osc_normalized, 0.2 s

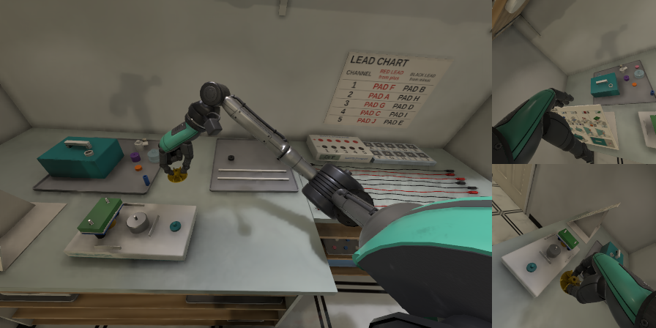R 532 -100 969, 0 0 -100, 28 96 0, 2, tips 15 40 124, 15 71 125, 6 44 64, -10 41 57, -22 41 51. L 590 286 1250, 0 0 -100, -100 -1 0, 96, tips 15 12 123, 21 -106 124, 4 -106 125, -13 -107 122, -28 -104 102. Base. Head -31 33. Camera 131 -45 1308, 65 -43 -63, -50 -86 6

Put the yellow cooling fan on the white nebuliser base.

[-0.086, 0.337, -0.010, -0.011, 0.002, 0.182, 1.00, 0.000, 0.000, 0.000, 0.000, 0.000, 0.000, 0.000, 0.000, 0.000, 0.000, 0.000, 0.000, 0.000, 0.000, 0.000, 0.000, 0.000, 0.000, 0.000, 0.000, 0.000, -1.00, 0.000, 0.000, 0.000, 0.000, 0.000, 0.000, 0.000, 0.000, 0.000, 0.000, 0.000, 0.000, 0.000, 0.000, 0.000, 0.000, 0.000, 0.000, 0.000, 0.000]
